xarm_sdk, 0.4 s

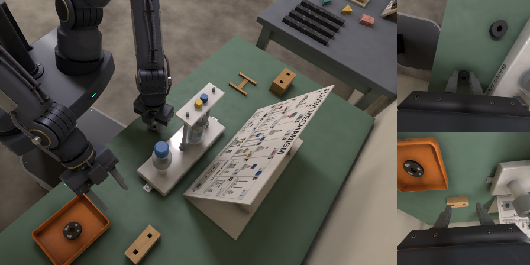R 498 -199 114, 55 -9 -83, 16 99 0, 55. L 433 65 15, 0 0 -100, 99 11 0, 24. Base. Camera 714 -297 758, -17 49 -86, 86 50 11
right.set_servo_cartesian([498.2, -198.8, 113.6, 179.8, 34.1, 170.8])
right.set_gripper_position(426)
left.set_servo_cartesian([432.8, 65.5, 15.4, -179.8, 0.1, 96.3])
left.set_gripper_position(187)
base.move(0.0, 0.0, 0.0)

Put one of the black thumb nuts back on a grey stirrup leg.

right.set_servo_cartesian([498.3, -198.7, 113.6, 179.8, 34.1, 170.8])
left.set_servo_cartesian([435.5, 64.5, 64.2, -179.9, 0.1, 107.1])
left.set_gripper_position(120)
